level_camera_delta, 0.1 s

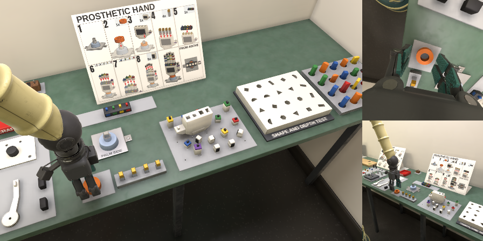R -237 698 341, 0 100 0, -36 0 93, 62. Base. Camera 751, 2 78 62, 100 -2 0

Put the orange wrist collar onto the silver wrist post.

R501503501 B500500500
